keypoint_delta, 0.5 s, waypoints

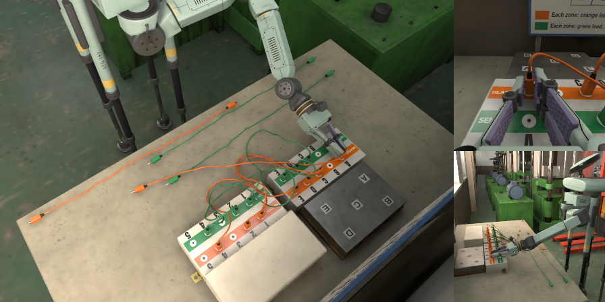R 349 921 564, 59 21 -78, -80 -1 -60, 13. Base. Camera 1009, 1 86 52, 100 -1 0

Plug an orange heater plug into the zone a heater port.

R501507499489504494509504509 B500500500
